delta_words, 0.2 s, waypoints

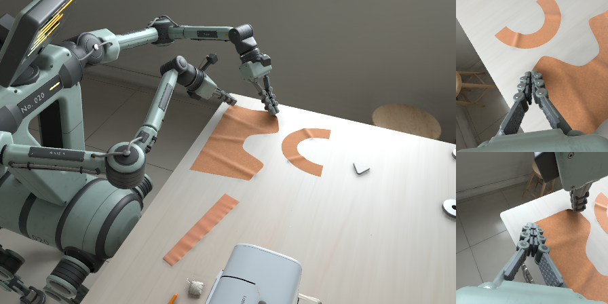R 12 733 1051, 64 68 35, 48 0 -88, 0. L 142 732 1003, 41 79 -46, -75 0 -66, 1. Camera 768, 0 67 74, 100 -1 0

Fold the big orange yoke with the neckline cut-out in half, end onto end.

R up 4 tipaway 0 open 1 L up 4 tipaway 0 close 1
